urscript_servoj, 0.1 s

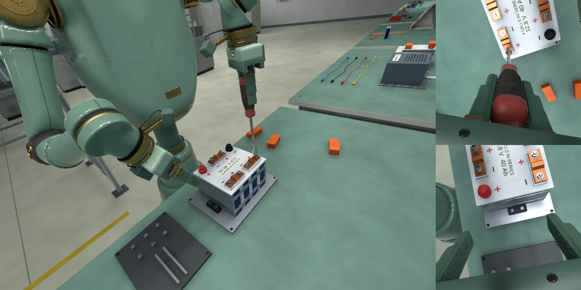R joints 5 20 -8 114 97 -128 -18, 346 -170 200, 1 50 -86, 100 -1 0, 94. L joints 94 21 -104 106 -123 91 116, 402 48 313, 8 0 -100, -83 55 -7, 29. Torso joints 519. Base. Camera 680 -335 504, -61 55 -57, 73 66 -15
servoj([0.0949, 0.3449, -0.1460, 1.9941, 1.6944, -2.2307, -0.3071]) # right
rq_move(37) # right
servoj([1.6381, 0.3597, -1.8115, 1.8439, -2.1485, 1.5940, 2.0160]) # left
rq_move(187) # left
set_torso([0.519])
set_base([0.000, 0.000, 0.0000])

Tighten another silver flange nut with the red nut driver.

servoj([1.5828, 0.3706, -1.7491, 1.8497, -2.2194, 1.6701, 2.4557]) # left
rq_move(209) # left
